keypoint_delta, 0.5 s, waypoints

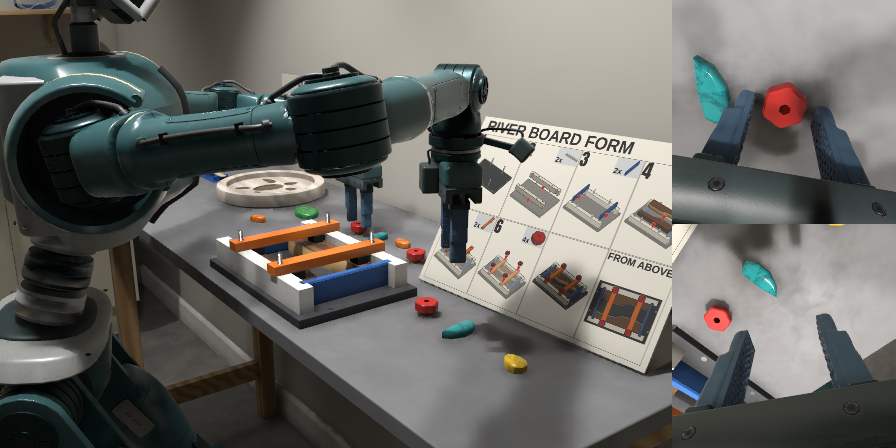R 150 314 917, 0 100 0, 4 0 -100, 50. L 38 423 1420, 0 100 0, -48 0 87, 46. Base. Camera 456, -1 29 96, 100 2 0

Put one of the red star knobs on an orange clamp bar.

L501516500500500499500500499 B500500500
